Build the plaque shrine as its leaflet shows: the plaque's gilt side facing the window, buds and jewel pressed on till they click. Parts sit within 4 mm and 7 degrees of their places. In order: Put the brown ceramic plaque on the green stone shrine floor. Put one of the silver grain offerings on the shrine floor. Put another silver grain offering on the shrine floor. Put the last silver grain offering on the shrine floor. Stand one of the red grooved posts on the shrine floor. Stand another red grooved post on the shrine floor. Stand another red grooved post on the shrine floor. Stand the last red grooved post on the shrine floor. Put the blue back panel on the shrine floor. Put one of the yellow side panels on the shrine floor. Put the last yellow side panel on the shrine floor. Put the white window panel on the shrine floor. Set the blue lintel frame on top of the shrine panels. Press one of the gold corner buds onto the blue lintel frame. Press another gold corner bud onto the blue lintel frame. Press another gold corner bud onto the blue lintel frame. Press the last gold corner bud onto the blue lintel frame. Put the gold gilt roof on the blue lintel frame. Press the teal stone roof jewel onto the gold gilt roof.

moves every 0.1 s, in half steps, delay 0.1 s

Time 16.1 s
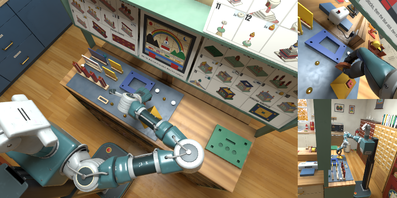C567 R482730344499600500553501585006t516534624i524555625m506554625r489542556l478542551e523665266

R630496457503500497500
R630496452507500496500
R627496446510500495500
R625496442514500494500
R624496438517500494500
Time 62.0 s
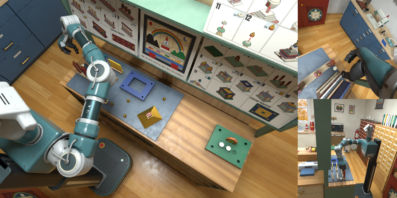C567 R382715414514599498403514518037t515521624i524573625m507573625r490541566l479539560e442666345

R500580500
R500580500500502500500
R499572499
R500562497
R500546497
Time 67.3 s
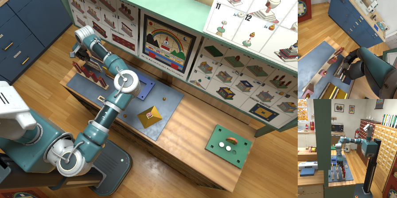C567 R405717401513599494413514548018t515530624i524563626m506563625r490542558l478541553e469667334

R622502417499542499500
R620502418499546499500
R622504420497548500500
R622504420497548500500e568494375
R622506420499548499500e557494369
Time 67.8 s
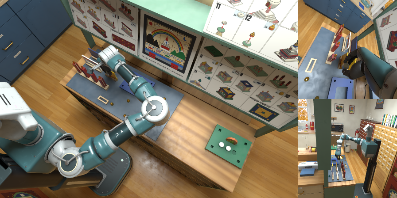C567 R437718380508599489439514578018t515530624i524563625m506563625r490543558l478542552e496664305

R620504421499550499500e545498367
R620504421499550499500e532506369
R622504420499550499500e521510369
R622504420499552499500e511514371
R622504420499552499500e502520378
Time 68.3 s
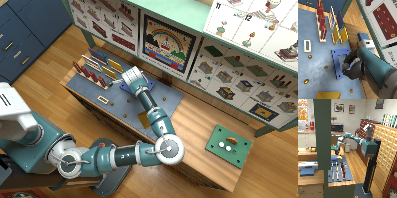C567 R469719359503599487480514597018t515530624i524563625m506563625r490543558l478542552e508664271

R622504420499550499500e492520388
R622504420499550499500e485518393
R622502420499550499500
R622502420499550499500
R622502420499550499500
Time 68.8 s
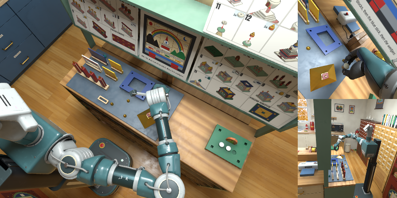C567 R502720338496599486525514596018t515530624i524562625m506563625r490543558l478542552e506669242

R622504420499548499500
R622504420499546499500
R622502420499546499500
R623502418499544499500
R622502417499542499500
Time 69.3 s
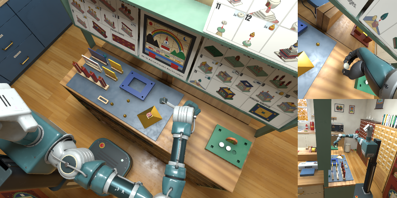C567 R534721318491599488563515577018t515530624i524562625m506563625r490543558l478542552e500674226

R619504420500538497500
R612502424500534497500
R604502430499530499500
R590502439499526499500
R578502449500520497500e506494517
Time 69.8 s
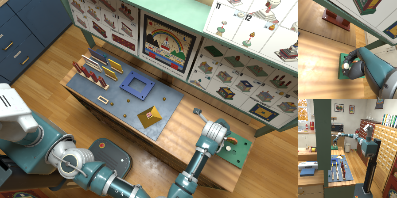C567 R564723298487599491583515553018t515530624i524562625m506562625r490543558l478542552e499675223

R560502463500514497500e506492517
R543504472500510497500e506494517
R528508479e505500513
R518506487e505500510
R510506493e503498508
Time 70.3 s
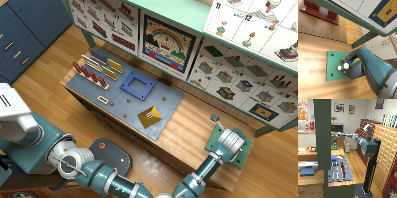C567 R578725289487599492588515545018t515530624i524562625m506562625r490543558l478542552e500674226

R504506496
R500504497
hold
hold
hold
hold
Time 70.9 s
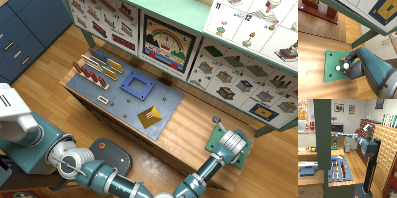C567 R579726289488599492588514545018t515530624i524562625m506562625r490543558l478542552e501674227

hold
R493498502
hold
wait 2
R497498500 B500497500
B500489500
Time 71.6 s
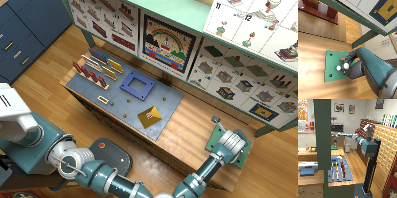C567 R579726289488599492588514545018t515530624i524562625m506562625r490543558l478542552e501674227

B501478500
B501469500
B501466500
B501467500
B501474500
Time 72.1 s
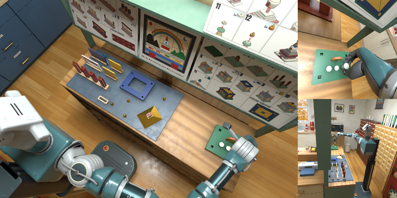C567 R590727281487599492588515545018t515530624i524562625m506562625r490543558l478542552e510674221

B501484500
hold
hold
hold
hold
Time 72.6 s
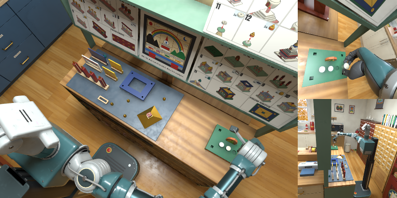C567 R594726279488599492588514545018t515530624i524562625m506562625r490543558l478542552e516674216

hold
hold
hold
hold
R496518496
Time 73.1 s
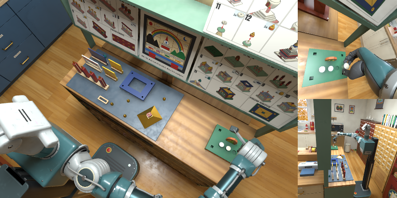C567 R594726279488599492588514545018t515530624i524562625m506562625r490543558l478542552e516674217

R497540492
R497558492501500499500
R496560496
R496554499
R496540502501500499500
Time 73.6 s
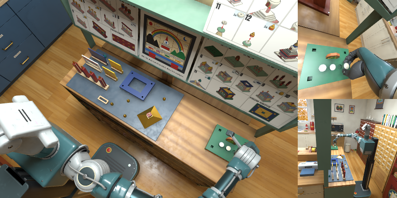C567 R594738277488599493588514545018t515530624i524562625m506562625r490543558l478542552e516675216

R496524502
R496512499
R496504499
hold
R497500500
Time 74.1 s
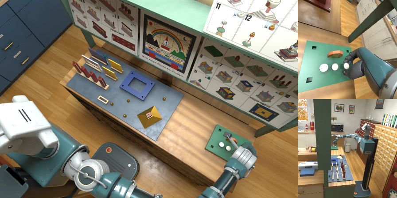C567 R594744278489599493588513545018t515530624i524562625m506562625r490543558l478542552e516676217

hold
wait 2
R496500502
R496504502
R494506503497500500500
R496504502
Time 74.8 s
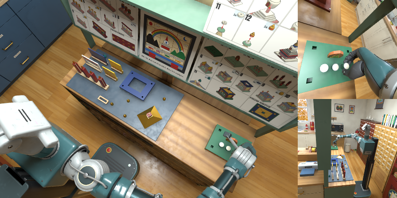C567 R594744278489599493588513545018t515530624i524562625m506562625r490543558l478542552e517676217

R496502502500500500500
R496504499
R496506499
R496506499
R497506500
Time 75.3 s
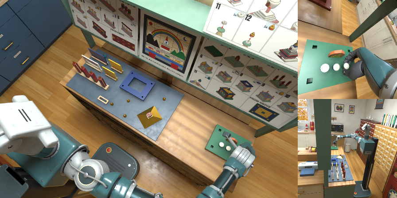C567 R594746278489599493588514545018t515530624i524562625m506562625r490543558l478542552e517676217

R497506500
R497504500
R497498500t501507498m500499500
hold
hold
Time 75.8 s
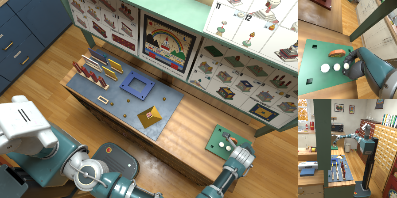C567 R594747278489599493588513545018t515529624i524562625m506562624r490543558l478542552e517677218

hold
R496498499
hold
Rt500504499i499497499
Rt500501500i500499500m500499500
Rt500499500i500501500m500501500
Rt500498500i500502500m500502500
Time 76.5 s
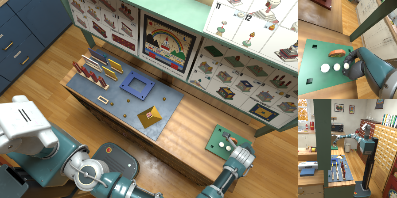C567 R594747278489599493588513545018t515529624i524562625m506562625r490543558l478542552e517677218

Rt500498500i500503500m500503500
Rt500497500i500503500m500503500
Rt500493500i500510500m500507500r500500502l500500502
Rt500494500i500511500m500507500r500498504l500500503
Rt500496500i500511500r500500504l501498505
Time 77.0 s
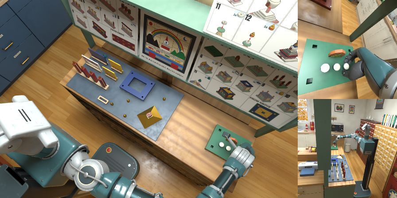C567 R594747278489599493588513545026t515525624i524566625m506567625r490543558l478542553e517677218

Rr500501503l500499503
R497494500i500505500r500500503
R496482502l500500502
R490472505i500500501
R475472512i500496500r500499501
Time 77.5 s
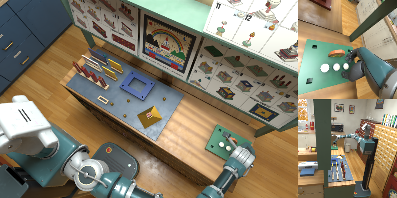C567 R594746278489599493588513545039t514521624i524577625m506572625r490542564l478540557e517676217

R460476520r500499501
R451482526500498500500r500499501l501499501
R447484530500496500500r500499501
R440484535500496500500i501500500r500500501
R428484545500494500500
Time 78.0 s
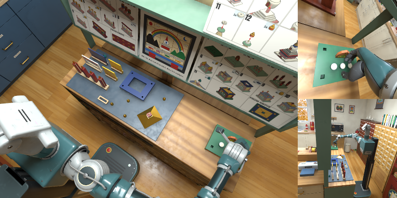C567 R585740283489599493588513546036t514521624i523572625m506572625r490540565l479539559e515676213

R406482557501492499500i501501501
R389480563501490499500
R379480568501490499500
R376480571501490499500
R378482572501488499500
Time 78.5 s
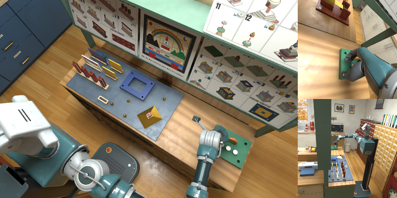C567 R561736297491599493585511552037t514521624i524573626m506572625r490540566l479539560e513676211

R378482572501488499500
R378482569501488501500
R376480571503486500500
R378480569501486499500
R376482571501486499500
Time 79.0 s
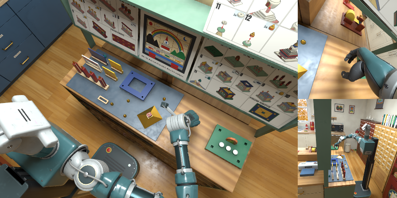C567 R530731315494600494579508561037t514521624i524573626m506572625r490540566l479539560e518676220

R376482571501486499500
R378482569501486499500
R378480569503488500500
R378480569503488500500e507444624
R378480569503486497500e496434633
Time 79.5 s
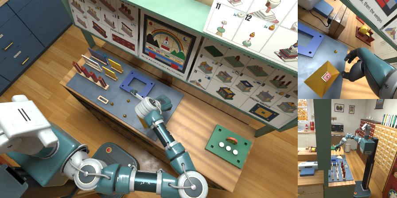C567 R499726333496600495572506570037t514521624i524573626m506572625r490540566l479539560e524675246

R378478569503486497500e482456639
R375482569503488500500e473484640
R378482569503488500500e459484637
R379482568501488499500e448484632
R379482568501488499500e435484625
